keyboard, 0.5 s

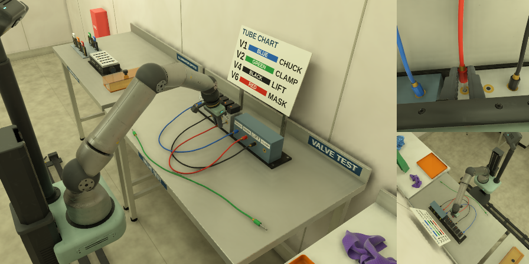R 88 840 1275, 23 96 15, -55 0 84, 14. Base. Camera 907, 0 57 82, 100 0 0

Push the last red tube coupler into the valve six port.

> d10 w6 x14
